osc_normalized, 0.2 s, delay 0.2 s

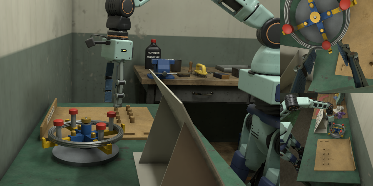R 604 135 1015, 6 3 -100, 40 -91 0, 62. Base. Camera 640 1147 1249, -12 -97 -21, -99 11 4

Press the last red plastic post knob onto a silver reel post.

[-0.029, -0.115, 0.079, -0.003, 0.004, 0.060, -0.40, 0.000, 0.000, 0.000]
